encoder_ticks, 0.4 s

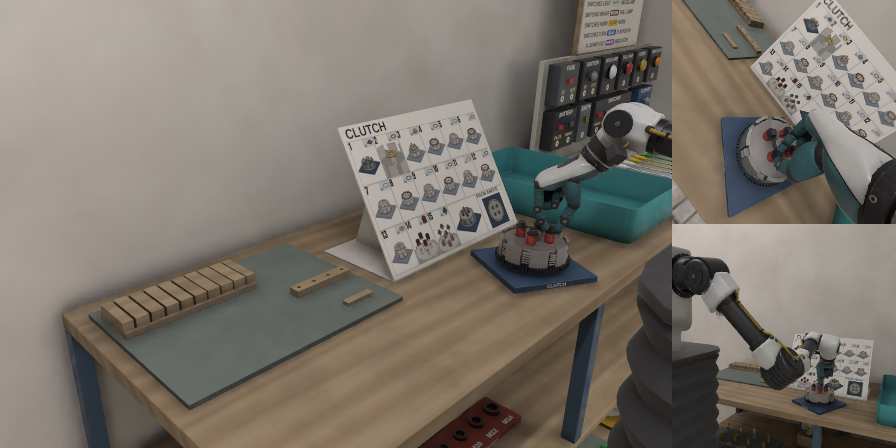R joints 7 40 97 52 -65 -19, 472 -396 95, 2 1 -100, 93 38 2, 2, tips 13 33 124, 16 53 124, 7 45 63, -10 43 56, -22 42 51. Torso joints 439. Base. Camera -14 593 512, 68 -63 -37, -68 -73 -1
2122,2501,3151,2644,1304,1832,2,13,33,124,16,53,124,7,45,63,-10,43,56,-22,42,51,439,0,0,2048

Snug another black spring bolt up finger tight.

2089,2437,3194,2414,1309,2103,0,19,55,116,20,35,116,7,45,63,-10,43,56,-21,42,51,438,0,0,2048
